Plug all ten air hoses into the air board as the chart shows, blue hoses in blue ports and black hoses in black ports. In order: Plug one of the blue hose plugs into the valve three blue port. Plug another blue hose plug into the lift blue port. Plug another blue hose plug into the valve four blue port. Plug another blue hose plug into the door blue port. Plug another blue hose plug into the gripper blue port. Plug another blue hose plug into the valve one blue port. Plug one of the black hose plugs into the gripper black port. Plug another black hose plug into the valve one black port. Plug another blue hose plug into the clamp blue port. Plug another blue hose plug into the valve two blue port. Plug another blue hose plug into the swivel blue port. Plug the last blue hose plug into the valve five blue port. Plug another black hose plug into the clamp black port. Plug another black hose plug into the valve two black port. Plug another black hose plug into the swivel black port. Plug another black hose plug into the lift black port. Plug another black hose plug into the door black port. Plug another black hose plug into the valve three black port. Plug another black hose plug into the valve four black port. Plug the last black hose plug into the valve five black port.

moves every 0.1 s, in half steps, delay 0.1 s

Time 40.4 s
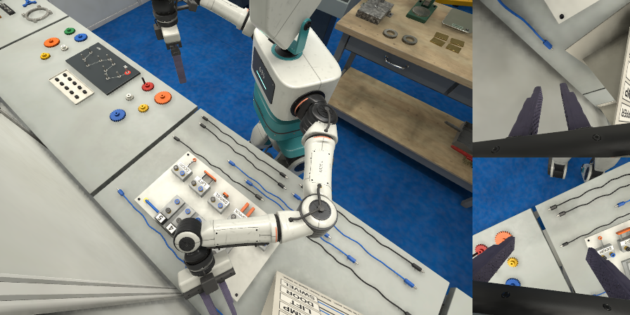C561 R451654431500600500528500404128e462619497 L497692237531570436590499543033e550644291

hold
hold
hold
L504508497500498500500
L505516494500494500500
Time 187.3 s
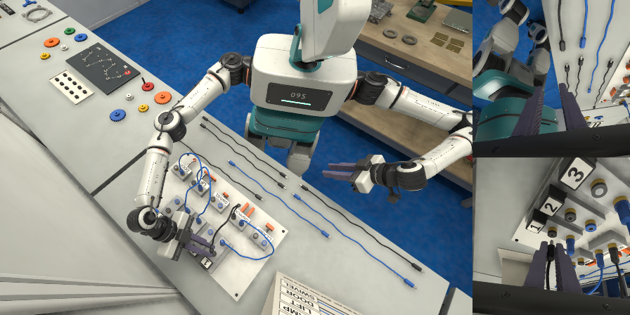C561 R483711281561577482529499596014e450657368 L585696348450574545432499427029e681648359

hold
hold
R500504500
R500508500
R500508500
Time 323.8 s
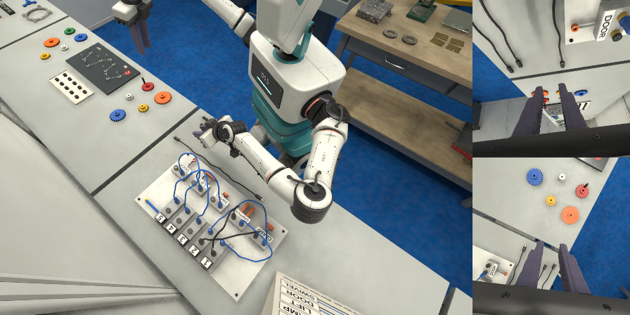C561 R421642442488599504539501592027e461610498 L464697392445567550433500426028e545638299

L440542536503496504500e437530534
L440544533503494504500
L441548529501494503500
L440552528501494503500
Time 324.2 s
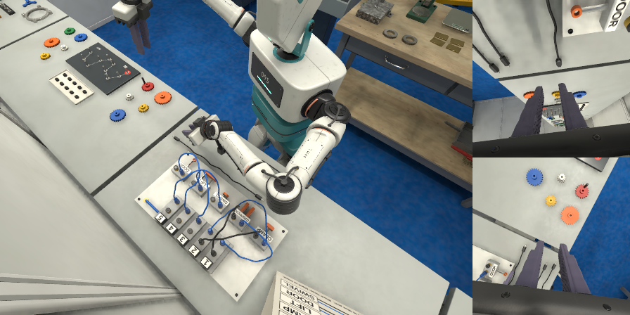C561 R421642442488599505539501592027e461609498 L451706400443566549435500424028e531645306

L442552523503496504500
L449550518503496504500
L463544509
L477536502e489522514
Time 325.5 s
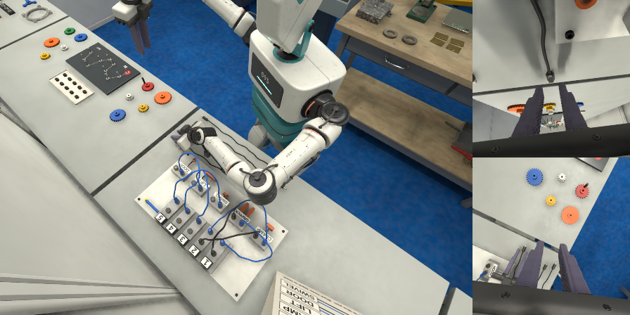C561 R421643442488599504539501592027e461609498 L435724406439564547439500421028e520660317

L494520504502502501500
L496520505
L495518502
L496516503
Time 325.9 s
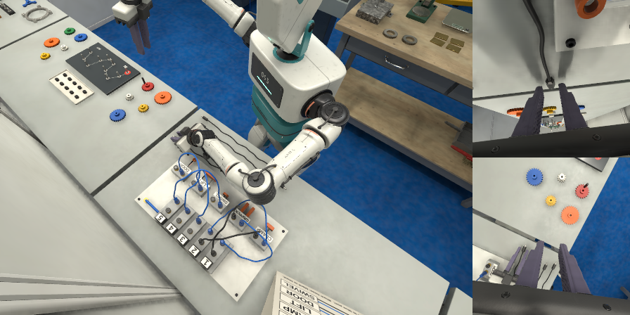C561 R421643442488599504539501592027e461609498 L434728406439564548438500421028e520662318

L499514502
L498508499
L498504499
hold
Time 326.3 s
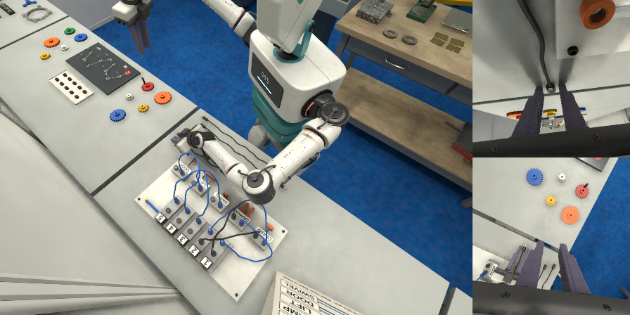C561 R421643442488599504539501592027e461609498 L434730407439563548438500422027e520665319

L498504499500500500473
hold
hold
hold
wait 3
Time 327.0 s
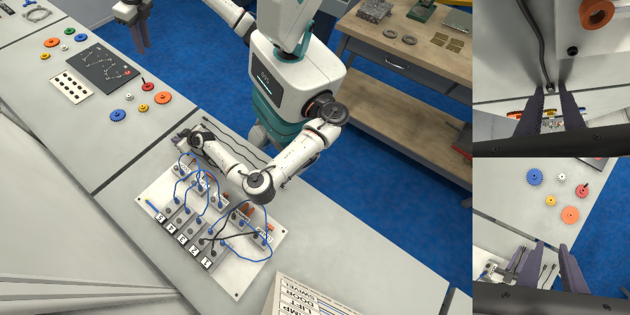C561 R421643442488599504540501592027e461609498 L433730406439563548438500422016e520665318

hold
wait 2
L499498502498500499500
L498490499e493482501
L497478496492500503500
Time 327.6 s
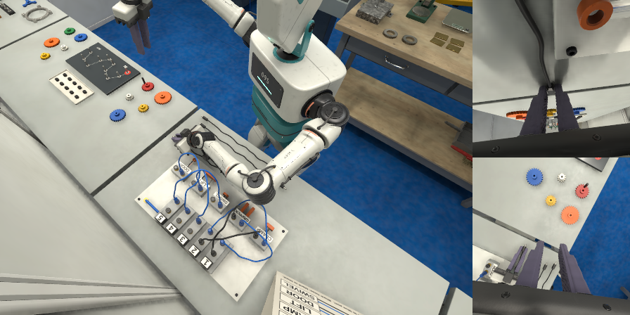C561 R421643442488599504540501592027e461609498 L433730406439563548438500422015e520664319

L495470491484502506500
L494466486475504506500
L493470479468506507500
L497472474466506506500
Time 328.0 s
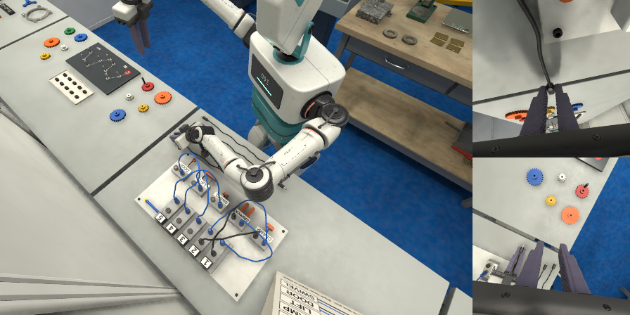C561 R421642442488599504539501592027e461610498 L432724404438567541437489423015e518657319

L501472470466504506500
L509470464464502505500e493440514
L519470460463498502500
L526470455464496500500
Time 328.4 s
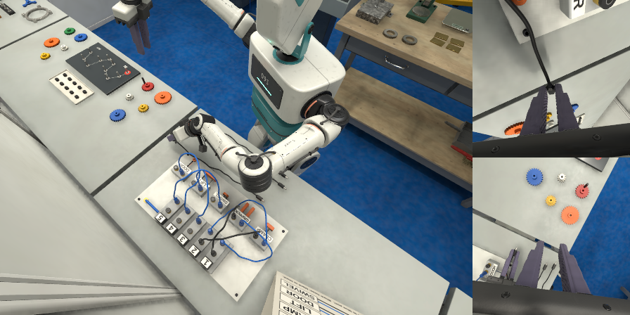C561 R421643442488599504539500592027e461610498 L433718398436572525435466431015e516645322

L534472448463494498500
L544474441465490494500
L553474441467486491500e506442514
L560472440470482488500
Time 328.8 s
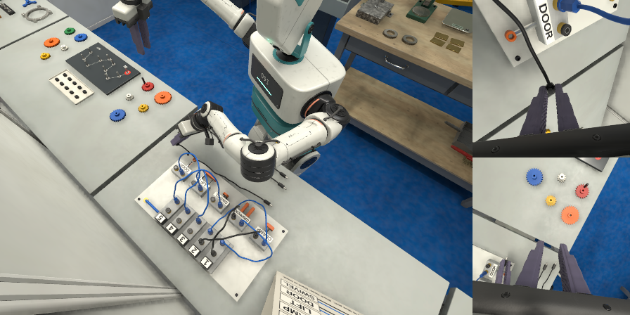C561 R421643442488599504540500592027e461610498 L440711386436577502438449440015e517633324

L566472441472480484500
L571476441476478482500
L570478443478476481500e511458514
L566480446479476479500
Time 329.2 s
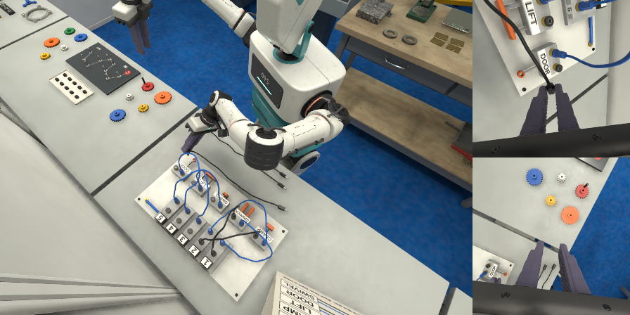C561 R421643442488599504540501592027e461610498 L455705373446581477440443443015e519622326

L564484451481476475500
L561486456483474476500
L559488462485474477500
L559490466487476476500
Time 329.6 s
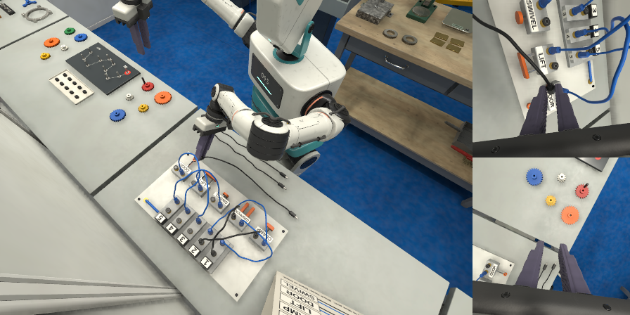C561 R421643442488599504540500592027e461610498 L469701362466583456442445440015e521616329

L558492468488476474500
L553492468486476473500
L548492470485478475500
L544496474485480475500e488498521
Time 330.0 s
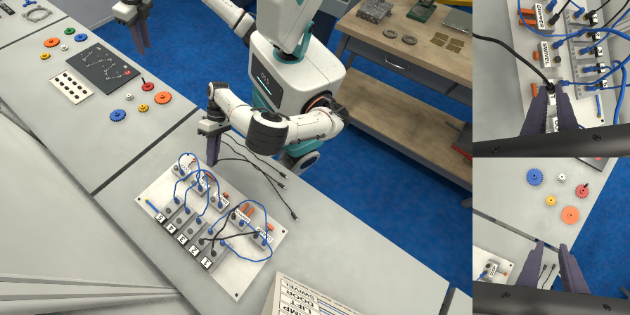C561 R421643442488599504539501592027e461610498 L482699354490582444443449435015e520615331

L539500479486484473500e485492531
L532502484484490474500e483492540
L523506489483496476500
L510510494485508480500
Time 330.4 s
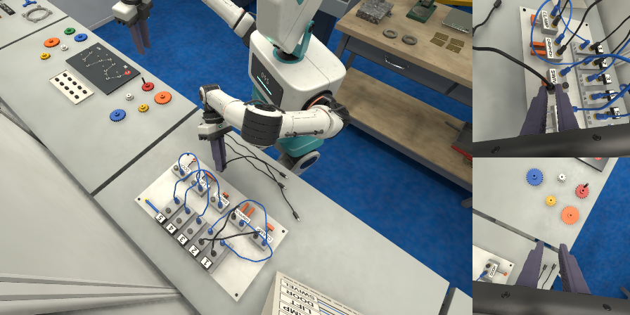C561 R421643442488599504540501592027e461610498 L490699349513575435441453434015e517614337

L498514495488518483500e479524516
L489516495493526488500
L484516492497532492500
L485516490502534492500
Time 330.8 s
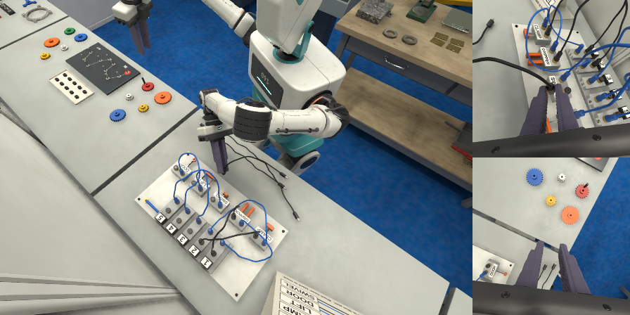C561 R421643442488599504539501592027e461610498 L491702348514566427428456446015e512618342

L485514486504534491500
L484514483507534490500
L483512481507534490500
L485512480506532487500
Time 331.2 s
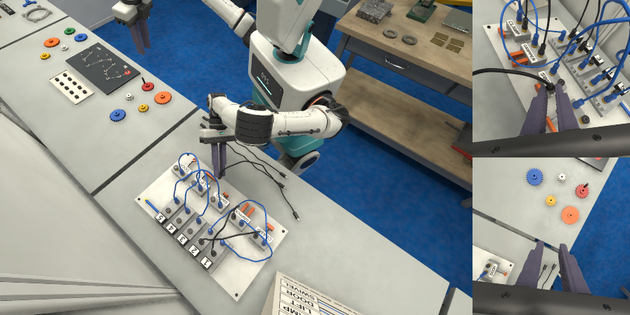C561 R421643442488599504540501592027e461610498 L487705345500568427414463466015e514618338

L486512478505530485500
L487510476504530482500
L490508475505530480500
L492508471503530479500
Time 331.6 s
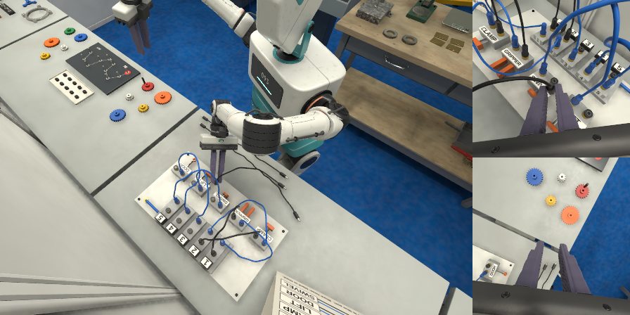C561 R421643442488599504539501592027e461610498 L484708340490572431404474487015e518617331

L492506470502530479500
L492504470502528479500
L492506471502526479500
L493510479502520483500
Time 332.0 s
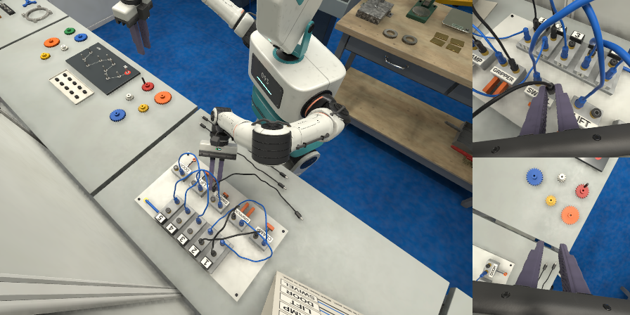C561 R421643442488599504539501592027e461610498 L482709334487575435401491509015e523617324

L495512487502514487500
L498512495501508494500
L499510497499504497500
hold
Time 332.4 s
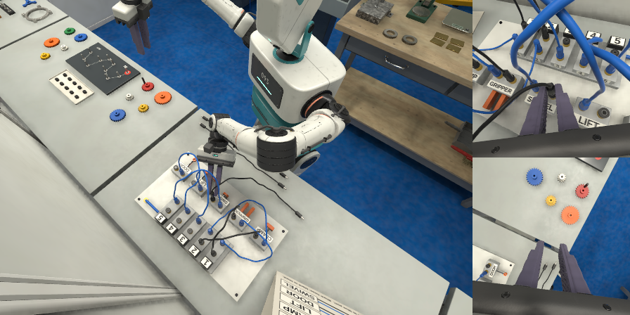C561 R421643442488599504540501592027e461610498 L481712330487577437402500521015e525618321

hold
hold
L501502498
L502504496
L502508496
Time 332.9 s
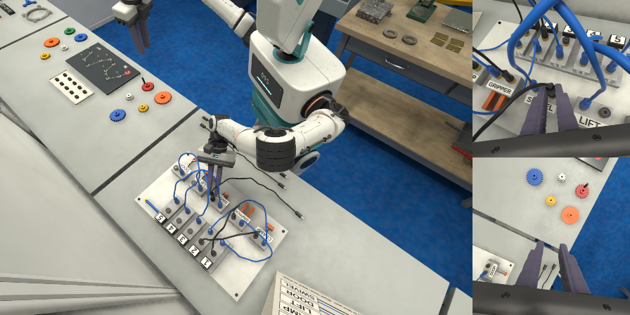C561 R421643442488599504540501592027e461610498 L481712330487577437402501521015e525618321

L501508498
L500508500
L500506500
L500506500
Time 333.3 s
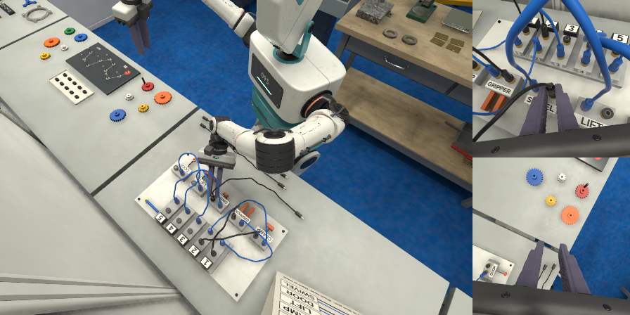C561 R421643442488599504539501592027e461610498 L481714330487577437402501521015e525619321

L500506500
L500506500
hold
L502506501
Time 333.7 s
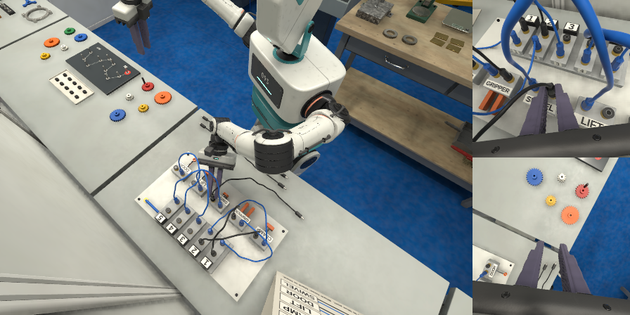C561 R421643442488599504540501592027e461610498 L481715330487577437402501521015e524620321

L502506501
L502508501
L502508501
L502508501
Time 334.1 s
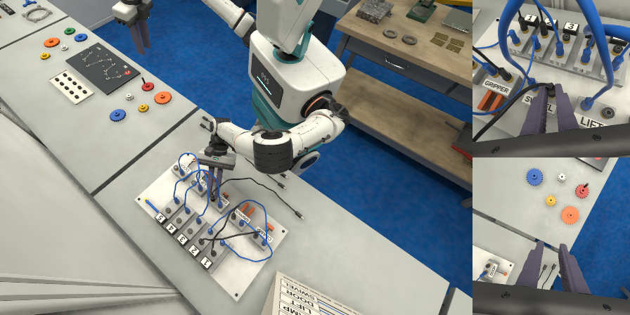C561 R421643442488599504539501592027e461610498 L481716330487576437402500521015e524621321

hold
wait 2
L502506501
L502508501
L502510501
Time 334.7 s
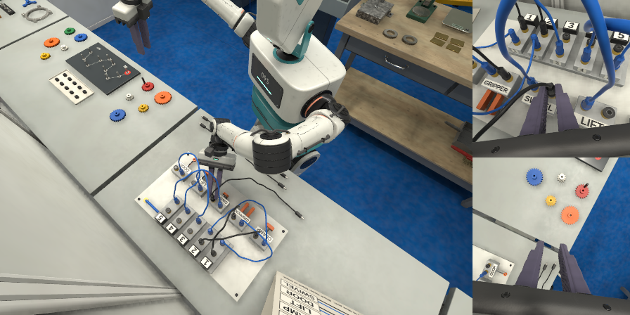C561 R421643442488599504540501592027e461610498 L481717330487576437402500521015e523621321

L502510501
L503512499
L503514499
L503516499
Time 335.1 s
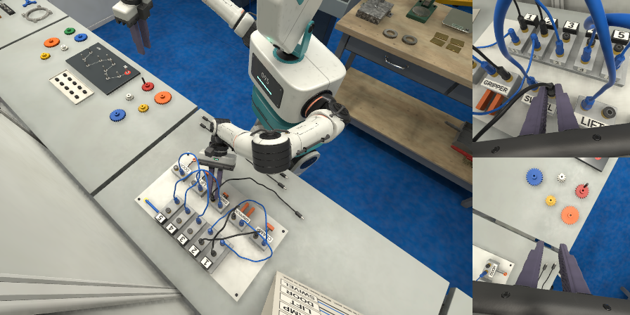C561 R421643443488599504540501592027e461610498 L481717330486576436402500521015e523621322

L504516502
L504516502
L504516502
hold
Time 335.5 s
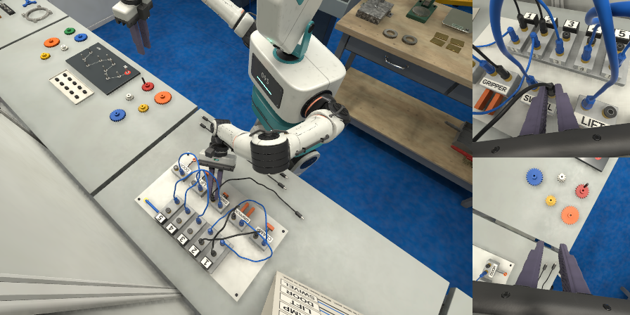C561 R421643442488599504540501592027e461610498 L481718330486576436402500521015e522622322

L502516501
L504518502
L504520500
hold
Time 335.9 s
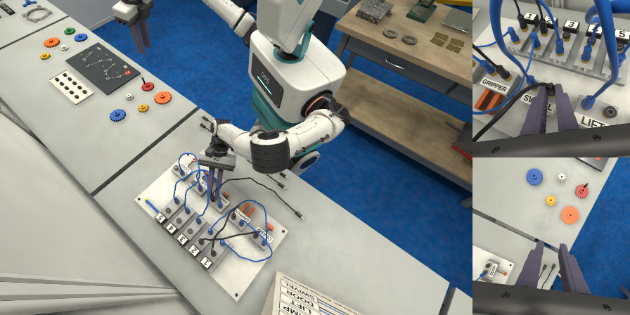C561 R421643443488599504540501592027e461610498 L481718330486575435402500521015e522622322

hold
L504512500
L505506503e505494498
L505500503
L505494503
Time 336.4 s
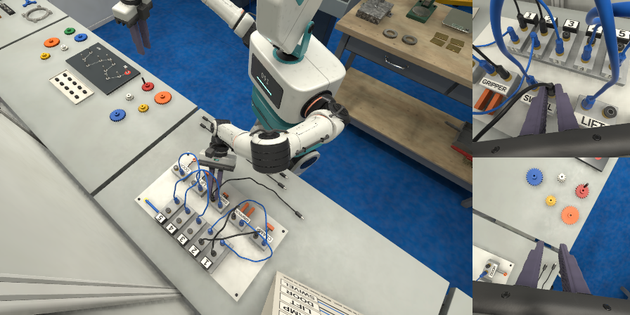C561 R421643442488599504540500592027e461610498 L481718330486576436402500521015e523622322

hold
hold
hold
L502498501500500500500
hold
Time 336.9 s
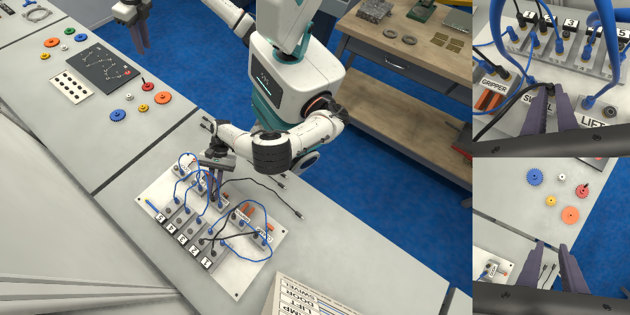C561 R420643442488599505539500592027e461610498 L481718330486577438402500522015e523621321

hold
hold
L500500500500500500500
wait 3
L500500500500500500515
L500500500500500500513
hold
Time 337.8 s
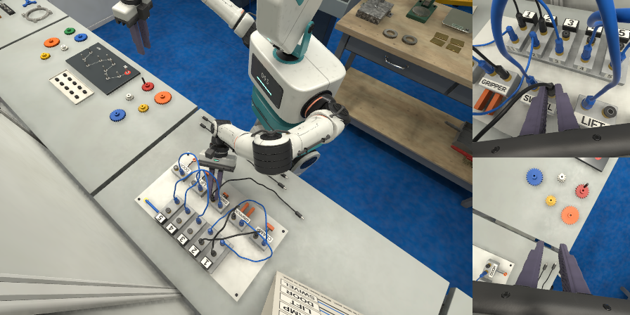C561 R421643442488599504539501592027e461610498 L481718329486577438402500522015e524621321

hold
hold
hold
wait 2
L502490505
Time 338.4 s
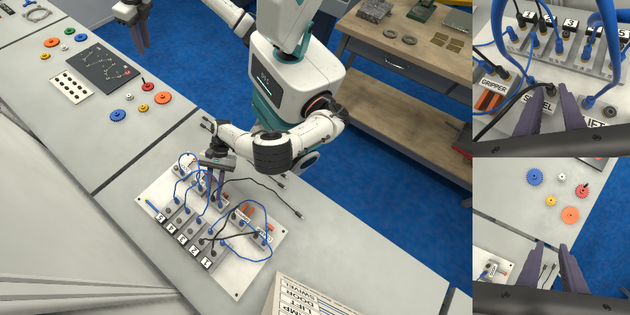C561 R421643442488599504540501592027e461610498 L481718329486577438402500522028e524621321

L505478513499498497500
L505470522
L504466529500498500500
L506468538505498504500
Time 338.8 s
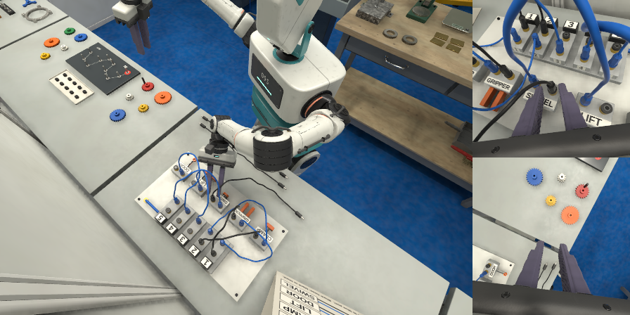C561 R421643442488599504540501592027e461610498 L482714332487577437402501521028e524619323

L505472545509496509500
L501480549515494514500
L497486552522492519500
L492490554525490521500
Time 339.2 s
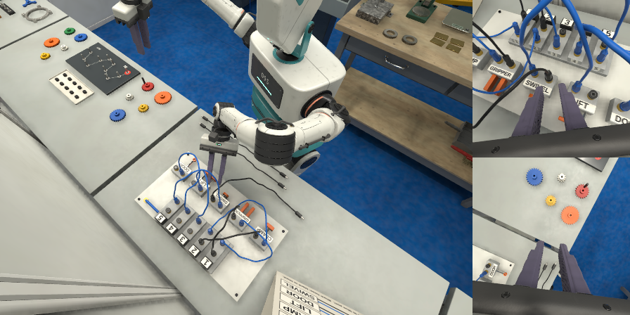C561 R421643442488599504540501592027e461610498 L482707344482581444402490517028e525615323

L491492556526490519500
L489494559528490520500
L487494563528488520500e505500494
L487496563529488518500
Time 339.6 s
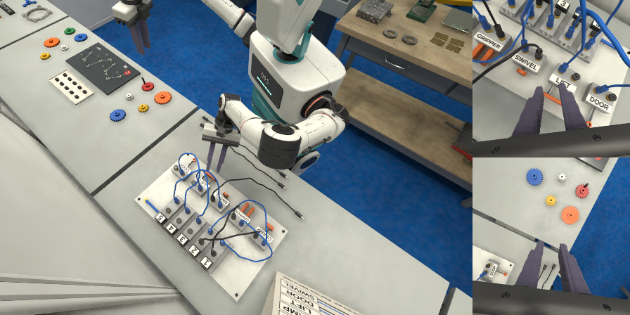C561 R421643442488599504539501592027e461610498 L480706355474587457404474507028e527615322

L486496565530488517500
L486498565530488517500
L486500566531490515500
L486498566531490513500e495510497
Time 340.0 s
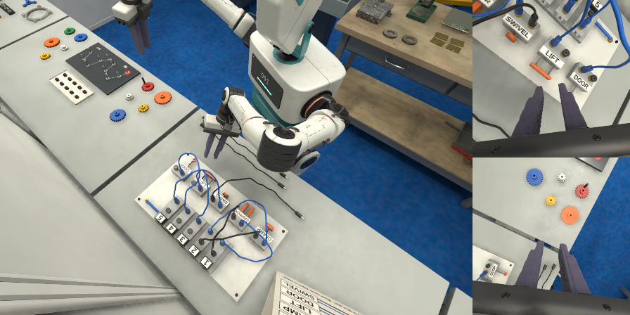C561 R421643442488599504539501592027e461610498 L477705369465590474408461491028e526617321

L485498564533488514500
L484502565533488514500
L483506567532488511500
L484506565533488509500
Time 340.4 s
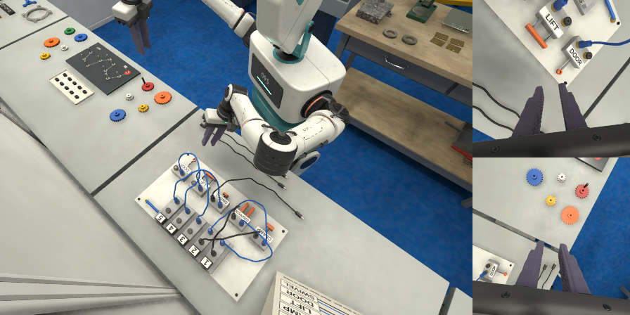C561 R421643442488599504540501592027e461610498 L474704384457590493414457472028e524620321

L486508562534488508500
L486510562534490508500e487534498
L485514564534490508500
L486516562535490506500
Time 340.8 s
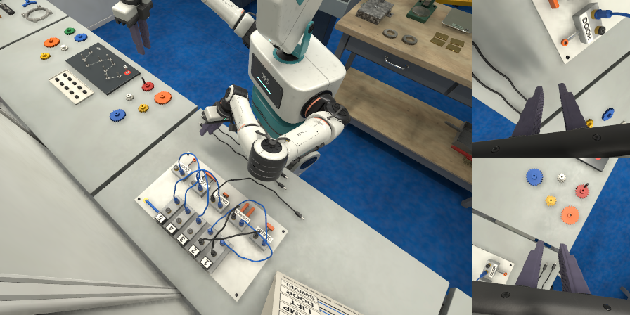C561 R421643442488599504540501592027e461610498 L470706398451587511420461454028e521627321

L485516559536490504500
L485516553535490501500
L487518549535490501500
L487522545535492501500e500564491
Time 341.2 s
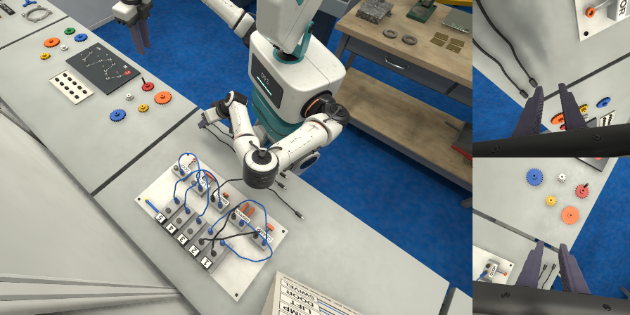C561 R421643442488599504539501592027e461610498 L467710411447580529426473439028e518639320

L488528543535492501500
L491532538534492499500
L494534530532494498500
L495532520522496500500
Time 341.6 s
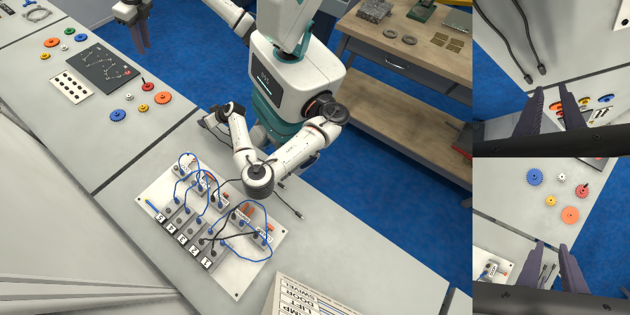C561 R421643442488599504540501592027e461609498 L465716421445570545430491429028e518655318

L498532513513498500500
L499524506
L499514502503500499500
L500506500
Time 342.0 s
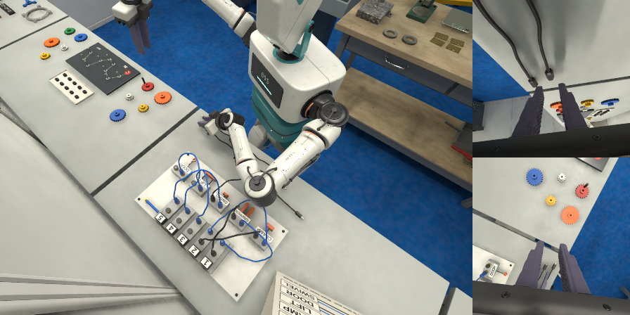C561 R421643442488599504540501592027e461609498 L464723424445565552431500427028e521667317

hold
hold
L497504501
L496508503499498502500e496504503
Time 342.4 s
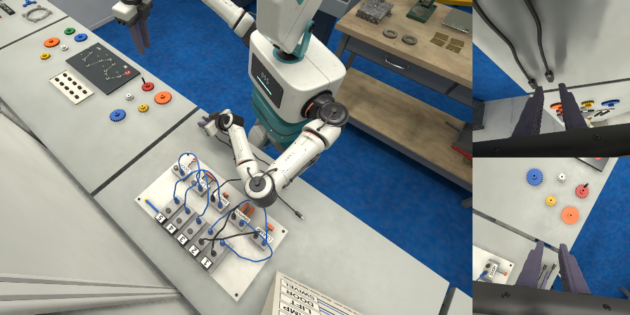C561 R421643442488599504540501592027e461609498 L464723424445565553431501427028e522667317

L496514505
L495518506
L495520506501500503500
L496518505
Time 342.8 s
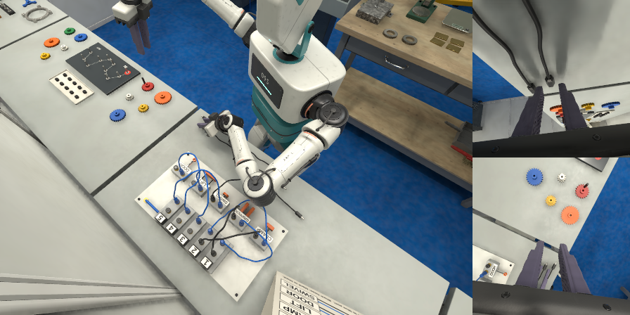C561 R421643442488599504539501592027e461610498 L463727425444564552432500427028e521670319

L499516502
L500512500
L498508499
hold
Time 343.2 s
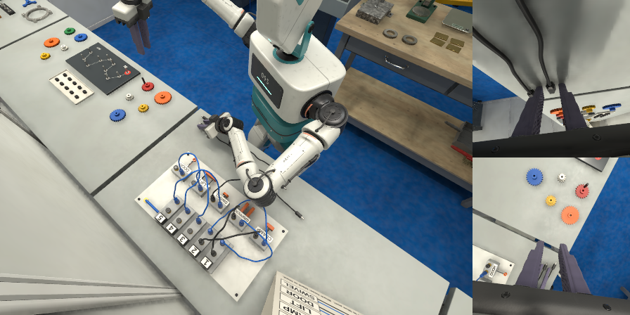C561 R421643442488599504539501592027e461610498 L462730425443564552432499427028e521673319

L498502499500498500500
L498502499500498500472
hold
hold
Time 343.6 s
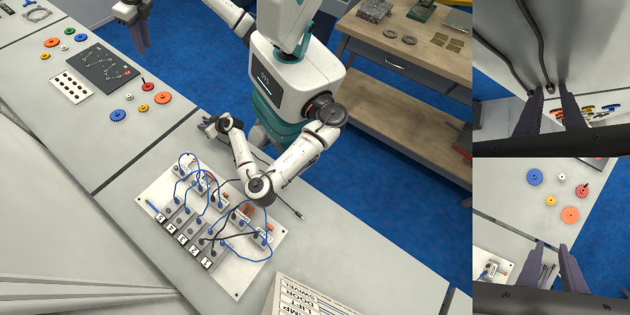C561 R421643442488599504539501592027e461610498 L462730425443564552432500426026e522674319

L498502499
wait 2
L498494499
L497486496498500499500
L492472489491496500500e483464503
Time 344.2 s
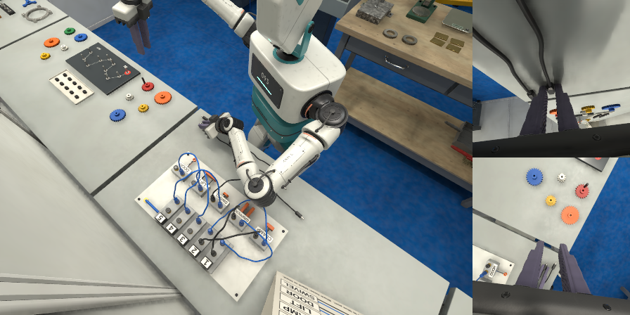C561 R421643442488599504540501592027e461610498 L462730425443564552433500426015e522674319

L487462480485492499500
L482458469479490498500
L477458460472486498500
L475458459469484496500
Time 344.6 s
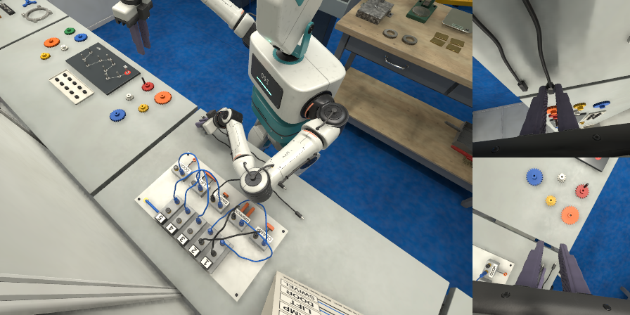C561 R421643442488599504539501592027e461610498 L459721419440570539437490423015e516660322

L479460461468484493500e468422538
L483464461469484491500
L485468462469484491500
L492470465469482490500
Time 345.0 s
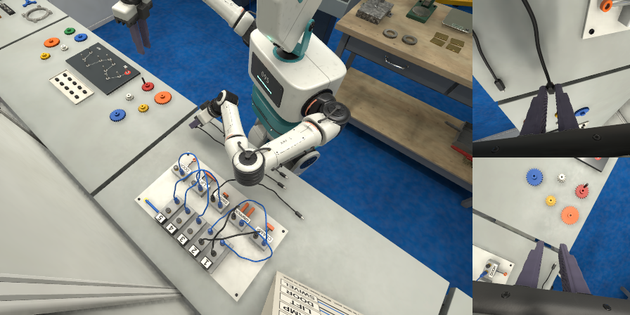C561 R421642442488599504540501592027e461609499 L455713411441579517445476420015e511648328

L500470469470482488500
L503472470470482488500
L505474471473482487500
L510476469474480485500
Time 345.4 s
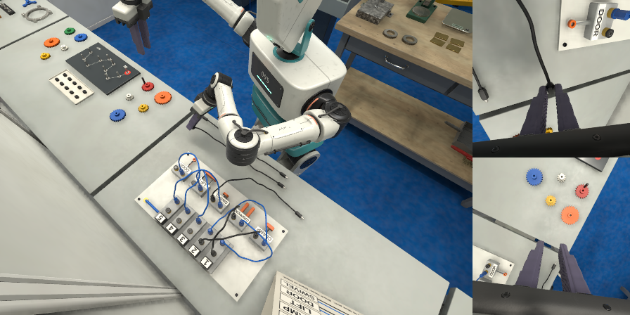C561 R421643442488599505540500592027e461609499 L454707404447585491453462420015e507638339

L515476469475478483500
L520476472477478482500
L526478475479478483500
L534478476482478482500e502470541
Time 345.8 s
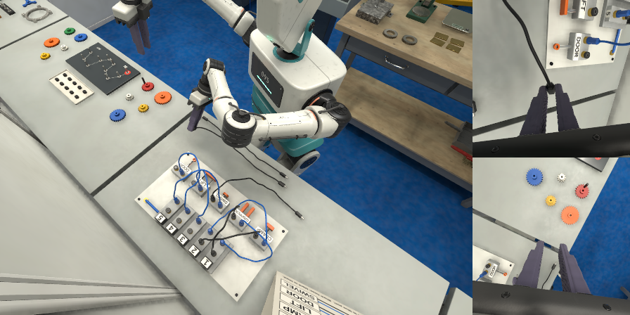C561 R421643442488599505540500592027e461609499 L458702397462586467460453421015e504632349

L541476480484478479500e508458539
L553476481487478476500e511454532
L565480480489480477500e515450523
L570490479489486477500e517454519
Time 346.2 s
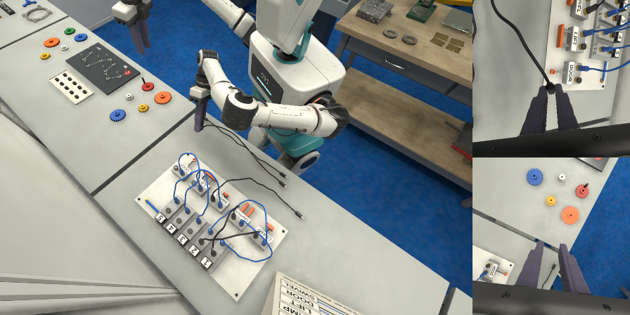C561 R421642442488599504539501592027e461610498 L467696393482586452466449421015e505624357

L566500479487494476500
L548512474484502479500e498496513
L530524470481510480500
L512528466482518482500
